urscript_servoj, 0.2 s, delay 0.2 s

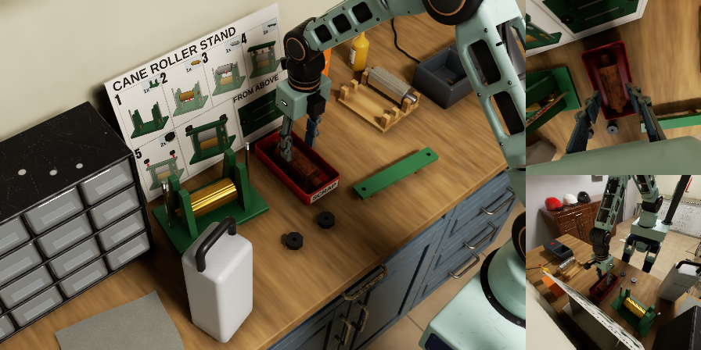R joints 13 47 11 93 -12 42 9, 567 -49 910, 0 0 -100, -10 -100 0, 56. Torso joints 430. Base. Camera -9 615 1876, 45 -44 -77, -68 -73 1
servoj([0.2285, 0.8119, 0.1913, 1.6186, -0.2064, 0.7330, 0.1542])
rq_move(152)
set_torso([0.430])
set_base([0.000, 0.000, 0.0000])

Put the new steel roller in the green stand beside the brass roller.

servoj([0.2859, 0.7489, 0.2080, 1.6020, -0.1940, 0.8124, 0.0830])
rq_move(130)
